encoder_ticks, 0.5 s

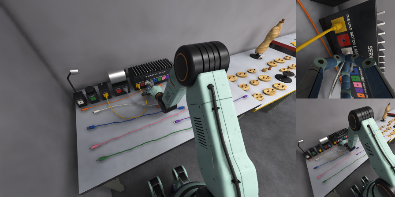R joints 8 34 120 -13 -62 51, 615 -46 49, 97 5 -23, 20 -71 67, 2, tips 0 -10 147, 5 3 146, -10 6 147. Torso joints 165. Base. Camera 50 182 593, 62 -24 -74, -37 -93 0
2139,2429,3419,1905,1343,2628,2,0,-10,147,5,3,146,-10,6,147,165,0,0,2048

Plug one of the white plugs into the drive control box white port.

2140,2431,3414,1904,1349,2629,0,0,-2,144,7,9,149,-1,0,143,165,0,0,2048
